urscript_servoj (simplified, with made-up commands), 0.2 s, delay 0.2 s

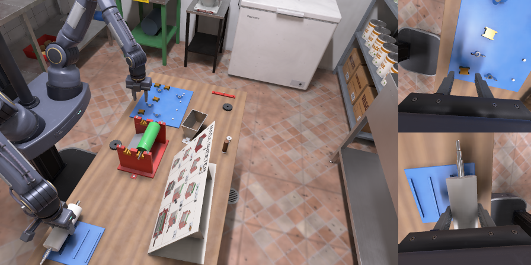R joints 25 34 -8 93 -19 44 -111, 440 -443 32, 0 0 -100, -100 -4 0, 51. L joints 3 29 6 111 -33 46 -52, 428 210 83, 0 0 -100, 98 20 0, 44. Torso joints 504. Base. Camera 908 -680 933, -13 67 -73, 96 27 8
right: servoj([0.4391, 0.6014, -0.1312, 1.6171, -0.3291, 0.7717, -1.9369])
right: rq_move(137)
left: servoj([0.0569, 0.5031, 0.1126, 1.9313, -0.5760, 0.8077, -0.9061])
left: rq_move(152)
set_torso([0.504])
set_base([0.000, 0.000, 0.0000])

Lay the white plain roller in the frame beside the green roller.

right: servoj([0.4324, 0.5707, -0.1269, 1.6151, -0.3266, 0.8056, -1.9395])
right: rq_move(160)
left: servoj([0.0572, 0.5037, 0.1123, 1.9315, -0.5763, 0.8068, -0.9061])
